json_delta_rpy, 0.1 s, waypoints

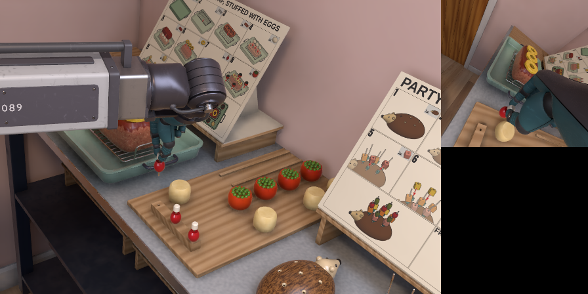R 542 10 136, 0 0 -100, 9 100 0, 0, tips 16 41 121, 17 62 122, 7 32 70, -8 29 64, -17 31 56. Base. Camera 82 -802 731, 51 69 -52, 84 -53 12

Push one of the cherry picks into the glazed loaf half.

{"arm": {"position": {"x": 24.3, "y": 70.8, "z": 29.4}, "rotation": {"roll": 0.4, "pitch": -0.2, "yaw": -10.5}, "thumb": {"thumb_x": 4.0, "thumb_y": 15.0, "thumb_z": -7.0}, "index": {"index_x": 1.3, "index_y": -15.7, "index_z": -4.5}, "middle": {"middle_x": 0.0, "middle_y": -0.3, "middle_z": 0.4}, "ring": {"ring_x": -0.3, "ring_y": -0.2, "ring_z": -0.7}, "little": {"little_x": 0.5, "little_y": 0.0, "little_z": 0.9}}, "base": {"forward": 0.0, "left": 0.3, "turn_left": 0.0}}
